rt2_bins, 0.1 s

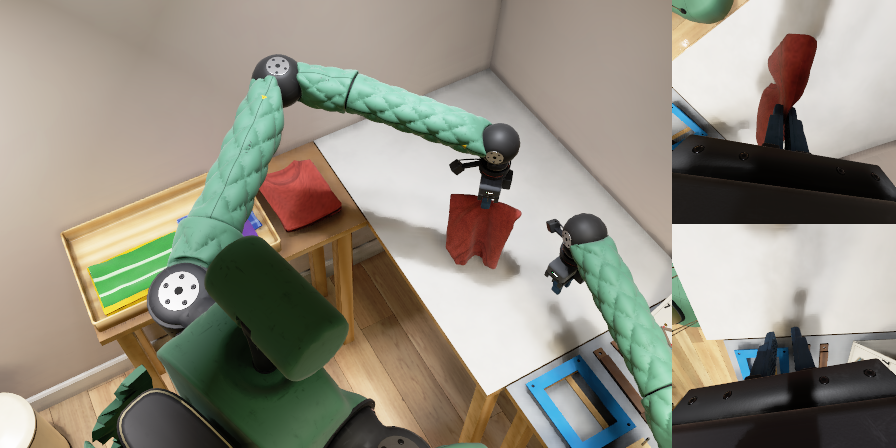R 743 -221 177, -1 1 -100, 98 -19 -1, 20. L 779 25 247, 0 0 -100, 88 47 0, 4. Base. Camera -186 -424 1620, 41 41 -82, 67 -74 -4

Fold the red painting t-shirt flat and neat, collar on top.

0 128 128 128 128 128 128 208 133 127 128 128 128 140 249 128 128 128
